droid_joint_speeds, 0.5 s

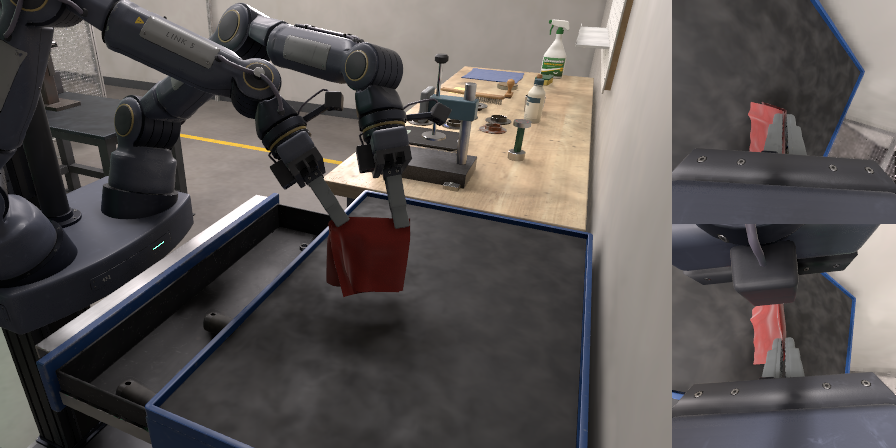R joints -54 47 -37 83 -37 35 18, 630 -34 243, 69 -18 -70, 33 -78 53, 4. L joints -13 56 9 44 -11 57 -137, 710 1 240, 38 -40 -83, 34 -78 53, 4. Torso joints 543. Camera 894 -634 572, -36 81 -46, 91 42 1

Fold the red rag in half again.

[-0.19, 0.25, -0.05, 0.05, 0.00, -0.05, 0.30, 0.94, 0.21, -0.20, -0.02, 0.53, 0.10, -0.34, -0.19, 0.95, 0.000]
